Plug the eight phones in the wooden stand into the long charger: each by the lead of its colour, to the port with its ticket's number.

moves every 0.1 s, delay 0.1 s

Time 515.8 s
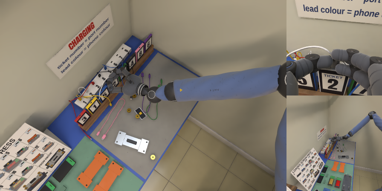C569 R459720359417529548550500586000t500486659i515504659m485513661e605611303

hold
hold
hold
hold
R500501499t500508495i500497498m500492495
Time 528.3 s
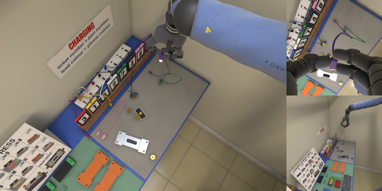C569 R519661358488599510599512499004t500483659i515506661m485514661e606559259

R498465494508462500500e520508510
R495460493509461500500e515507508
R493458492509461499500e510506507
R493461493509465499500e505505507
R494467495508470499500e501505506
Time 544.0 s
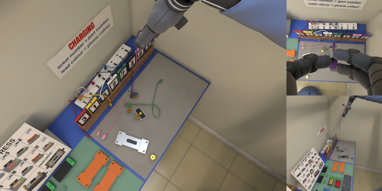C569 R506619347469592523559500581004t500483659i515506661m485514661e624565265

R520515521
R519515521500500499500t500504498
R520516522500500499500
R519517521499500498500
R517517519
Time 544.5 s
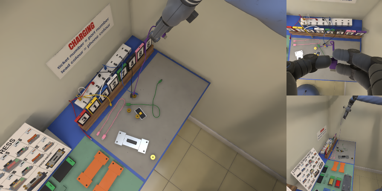C569 R516629359471593521559500581004t500483659i515506661m485514661e626569269

R513519516
R509521511500501499500
R505523506500501498500e496514515
R501525503499500498500
R497527503
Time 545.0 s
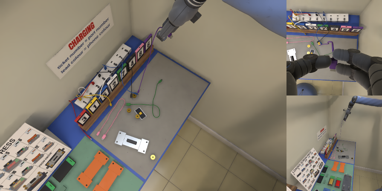C569 R521641366473594519559500581004t500483659i515506661m485514661e628575275

R494526504500500499500
R489525506
R483524508
R475522510501500502500
R470521512502500503500
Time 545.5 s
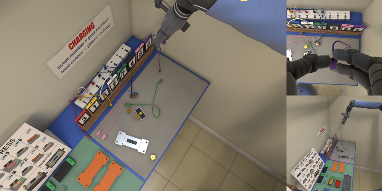C569 R515655370475595519559500581004t500483659i515506661m485514661e622581282

R470522512503500503500
R470524512503500503500m500495498
R469525512503500504500t500505498i500496498e480527522
R468526512503500504500e481529522
R468527512503500504500t500506497m500494497
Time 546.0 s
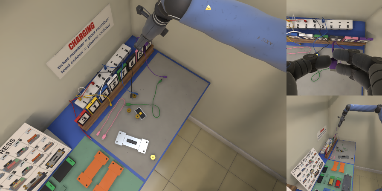C569 R498669378470593522559500581004t500483659i515506661m485514661e612592291

R468528512504500505500i500495497
R469529511504500505500t500507497
R470529510504500505500
R473527508504500505500
R477523507503500505500
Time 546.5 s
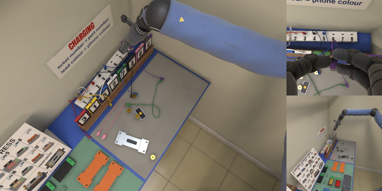C569 R480685385463589527559500581004t500483660i515506661m485514661e604604299

R485515505
R492508503502500502500
R497502501t500506497
Rt500504497i500497498m500495497
Rt500504498m500495498
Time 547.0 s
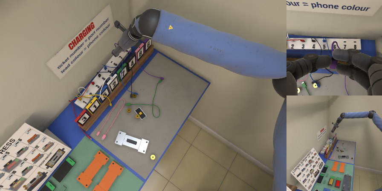C569 R474692387460587529559500581004t500483660i515506661m485514661e602608301

hold
R501499499500500501500
R498501502
R494504506501499502500e490516508
R487511511501498503500
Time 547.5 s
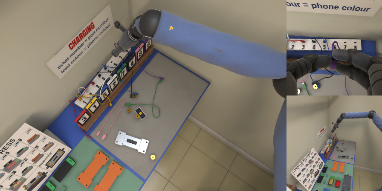C569 R473693388459587529559500581004t500483660i515506661m485514662e601610302

R482518516501498503500
R480525517502498503500
R481530515502498504500t500505497m500495497
R483532514502498504500i500496498
R483533514502499504500t500506497m500494497
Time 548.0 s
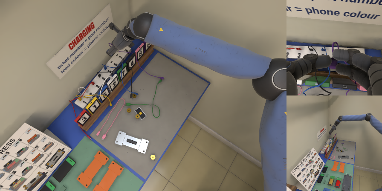C569 R462706397454584529555502583004t500483660i515506661m485514661e592622307

R483535514503499504500e482539511
R483536513503499504500t500507496i500495497
R485535511503500504500
R487534509503500504500m500493496
R490533507503500504500
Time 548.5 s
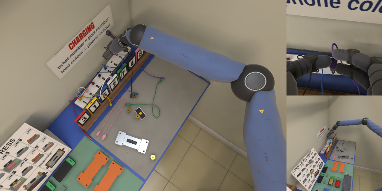C569 R453726404448580531554502584004t500483660i515505661m485514662e585638311

R492531507503500504500
R493529506502500503500
R494527504502500503500
R496525503502501503500
R498520502
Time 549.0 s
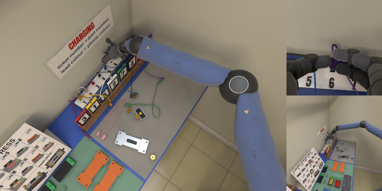C569 R448743408444576534553502584004t500483660i515505661m485514661e581648312

R499514501501500502500t500505497i500496498m500494497
R499507500t500504498i500497499m500495498
R500501499
hold
Ri500497498
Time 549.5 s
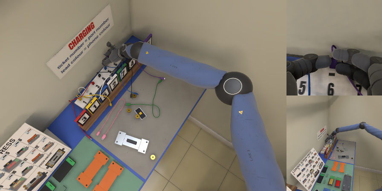C569 R447749409443574534554502584004t500483660i515505661m485513662e580651313

hold
hold
R502498499
hold
hold
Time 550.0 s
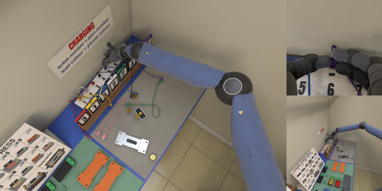C569 R447750409443574534554502584004t500483660i515505661m485513662e580651313

R502499498499499500500
R504500497498498500500
R505501497498497500500
R504500497498498501500
R502498498
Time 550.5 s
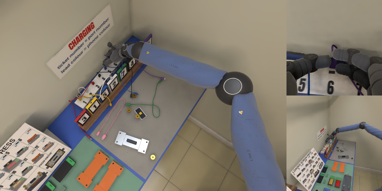C569 R448751408442575531551504586004t500483660i515505661m485513662e581651313

hold
hold
hold
R502498498
R502499497
R502500498
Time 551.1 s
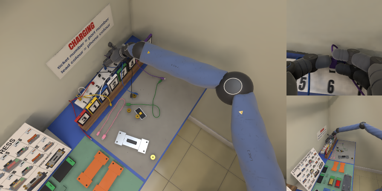C569 R448751408441575530551505586004t500483660i515505661m485513662e581651313

R502501498
R502502498
R502504498t500505497
R502505498m500495497
R503505497499499499500t500506497i500496497
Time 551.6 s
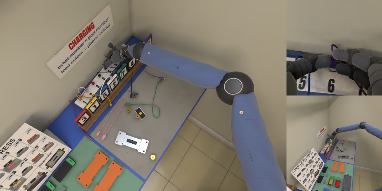C569 R448752408441575530551505586004t500483660i515506661m485514662e581651313

R504504496499498499500m500494497
R505503496499496500500i500495497
R505502496498495500500t500507497
R504501497498495499500
R504501497497496500500
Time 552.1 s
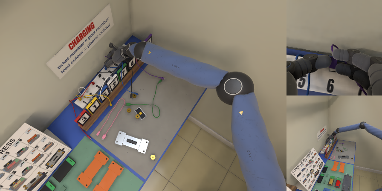C569 R449752407440576525546507588004t500483660i515506661m485514661e581651313

R504500497496498501500
hold
hold
hold
Rt500506496
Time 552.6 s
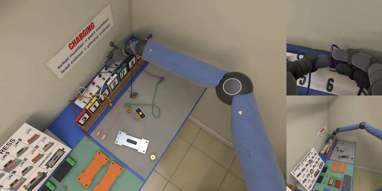C569 R450752407439576521544511589004t500483660i515505661m485514661e581651313

Rt500506497i500496498
R503500497499501499500m500495497
R504500497500502498500t500505497
R504500496500502498500i500497498e496511501
R504500496m500495498
